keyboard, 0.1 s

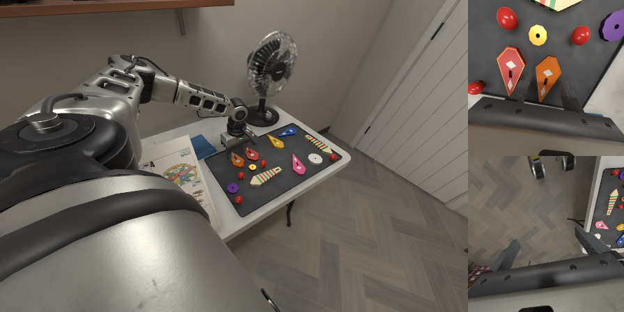R 338 129 56, 0 100 0, -66 0 75, 110. L 10 490 479, 0 100 0, -86 0 -52, 56. Base. Head 49 46. Camera 1267, 0 72 70, 100 0 0

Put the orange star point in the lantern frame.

L> f3
